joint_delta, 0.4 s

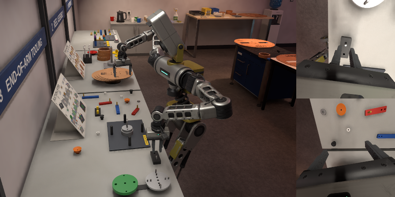R joints 47 131 -58 128 -70 72 -86, 199 -470 187, 0 0 -100, 100 -6 0, 110. L joints 105 80 -119 123 -96 77 -68, 337 336 78, 0 0 -100, 94 -35 0, 24. Torso joints 393. Base. Camera 876 1262 877, -42 -80 -43, -89 45 2

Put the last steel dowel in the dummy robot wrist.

L469489488487476464505500 B500500500
